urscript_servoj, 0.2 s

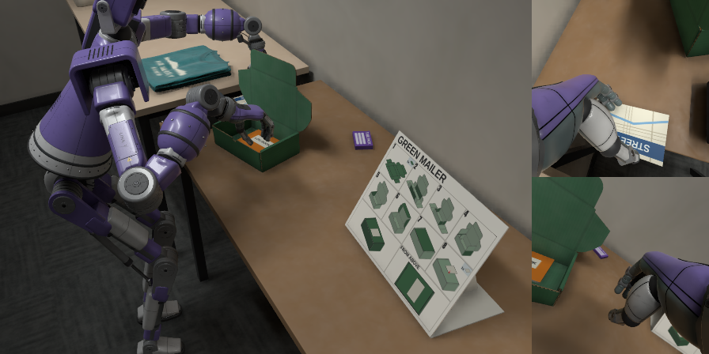R joints 33 58 -2 144 46 -77 33, 431 -221 973, 21 5 -98, 95 25 21, 28, tips 15 26 125, 21 68 125, 4 68 125, -12 68 122. L joints 88 58 -66 66 94 -76 -29, 510 383 840, -43 5 -90, -73 56 38, 78, tips 15 0 124, 21 -93 125, 4 -93 125, -12 -94 122. Torso joints 413. Base. Camera 274 -1629 1818, 10 82 -57, 98 -17 -7
servoj([0.5818, 1.0202, -0.0288, 2.5107, 0.7974, -1.3400, 0.5800]) # right
rq_move(182) # right
set_thumb([0.015, 0.026, 0.125]) # right
set_index([0.021, 0.068, 0.125]) # right
set_middle([0.004, 0.068, 0.125]) # right
set_ring([-0.012, 0.068, 0.122]) # right
servoj([1.5443, 1.0118, -1.1479, 1.1516, 1.6369, -1.3301, -0.5007]) # left
rq_move(47) # left
set_thumb([0.015, 0.000, 0.124]) # left
set_index([0.021, -0.093, 0.125]) # left
set_middle([0.004, -0.093, 0.125]) # left
set_ring([-0.012, -0.094, 0.122]) # left
set_torso([0.413])
set_base([0.000, 0.000, 0.0000])

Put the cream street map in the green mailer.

rq_move(181) # right
set_middle([0.004, 0.069, 0.126]) # right
servoj([1.5422, 1.0168, -1.1497, 1.1499, 1.6229, -1.3361, -0.3429]) # left
rq_move(49) # left
set_thumb([0.015, -0.001, 0.124]) # left
set_middle([0.004, -0.092, 0.125]) # left
